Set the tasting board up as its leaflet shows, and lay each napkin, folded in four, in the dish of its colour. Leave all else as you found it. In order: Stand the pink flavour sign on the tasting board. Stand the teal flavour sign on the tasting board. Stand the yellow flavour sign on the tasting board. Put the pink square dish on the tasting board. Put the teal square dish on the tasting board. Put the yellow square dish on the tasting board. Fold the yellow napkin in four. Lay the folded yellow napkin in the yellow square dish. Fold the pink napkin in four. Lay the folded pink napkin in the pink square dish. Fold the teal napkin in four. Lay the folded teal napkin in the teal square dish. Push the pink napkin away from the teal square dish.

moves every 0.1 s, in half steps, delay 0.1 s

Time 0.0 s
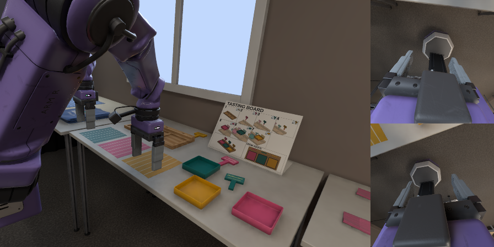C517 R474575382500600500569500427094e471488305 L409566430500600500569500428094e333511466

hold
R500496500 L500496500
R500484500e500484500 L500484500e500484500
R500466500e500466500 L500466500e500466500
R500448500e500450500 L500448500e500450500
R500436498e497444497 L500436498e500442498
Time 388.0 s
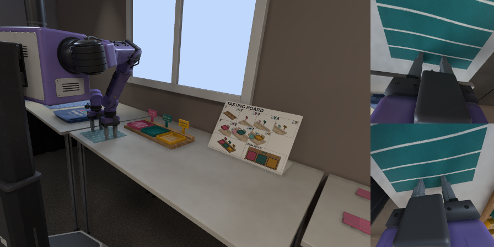C517 R395620532500600500567500575041e432497499 L362620560500600500434500425042e284543540

hold
R500506500500500500493 L500508500500500500494
hold
hold
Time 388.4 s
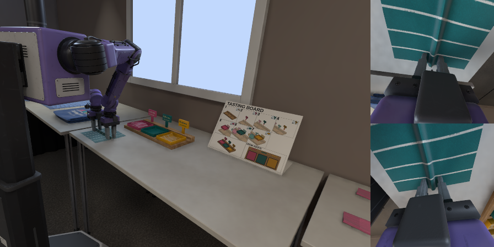C517 R395620532500600500567500575028e432497499 L362620560500600500434500425028e284543540

hold
R502506502500500500493 L500506500498502498492
L500506502
hold
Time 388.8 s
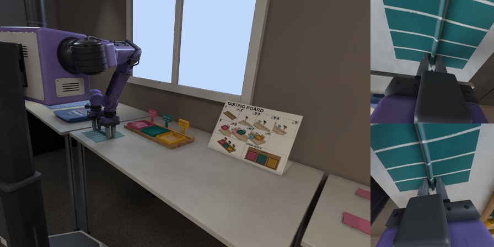C517 R395620532500600500567500575021e431497499 L362620560500600500434500425020e284543540

L500506502500500500500
R500506500500500500492 L500506502500500500493
hold
R500504500 L500504502
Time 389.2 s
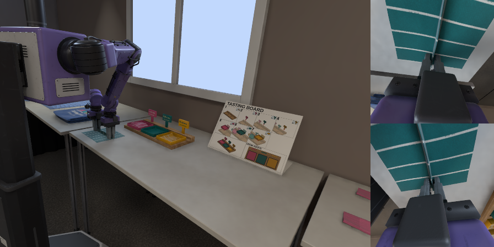C517 R395620532500600500567500575014e432497499 L362620560500600500433500425013e284543540

hold
R500504500500500500495 L500504502500500500495
hold
L502504502
R500504502
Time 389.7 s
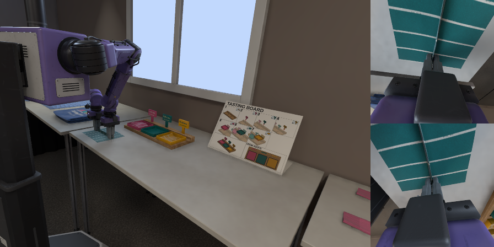C517 R395620532500600500567500575007e431497499 L363620560500600500433500425007e284543540

R500502502500500500495 L500502502500500500495
hold
hold
hold
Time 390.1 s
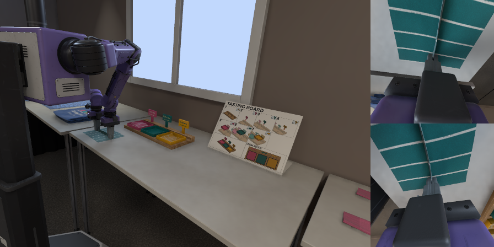C517 R395620532500600500567500575002e431497499 L363620560500600500433500425002e284543540

hold
L500502500
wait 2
R502496498 L500496500
R502490498 L500488500
R500478498 L498476500
R500468498 L498464500
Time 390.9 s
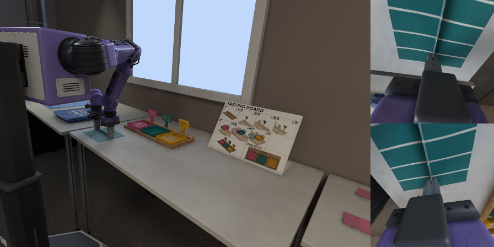C517 R395619532500600500567500575002e431496499 L363619560500600500433500425002e284543540

R500458498 L498456500e491488504
R500454498 L500452502e491488506
R502452502 L501452504
R503452503498500500500 L503452503
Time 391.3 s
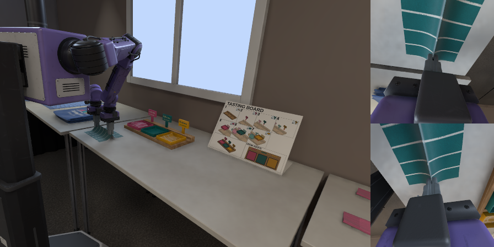C517 R395612531500600501567499574002e432491497 L362612561500600500433500425002e282541541

R506452507 L503452503
R506454509 L505452505
R508456510 L510456508
R513460514 L515458513
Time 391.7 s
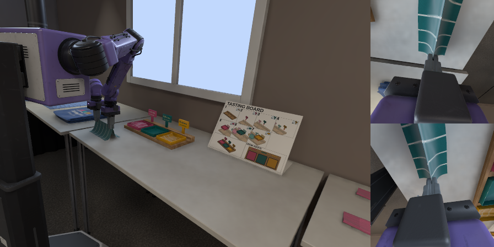C517 R395604533500600500567500575002e435486495 L363603561500600500433500425002e282537543

R521466520 L523468520
R524472528 L526474527
R527478533e527504494 L529480533
R527482533 L528482535
